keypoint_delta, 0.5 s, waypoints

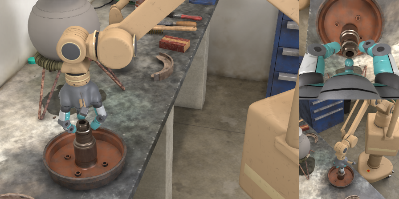R -181 691 961, 0 100 -2, -96 1 27, 45, tips 0 -32 119, 29 17 119, -28 16 119. Camera 838, -1 55 84, 100 1 0

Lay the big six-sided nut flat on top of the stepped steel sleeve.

R501477500508500496489500502t500493500i504503500m495504501
